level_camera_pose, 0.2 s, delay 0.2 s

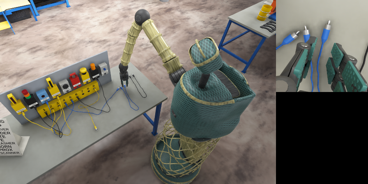R -123 1364 1259, 0 100 0, 99 0 16, 30. Base. Camera 1433, 1 76 65, 100 -1 0
R469841565500600500599500516030 B500500500

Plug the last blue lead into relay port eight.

R469842564500600500599500516030
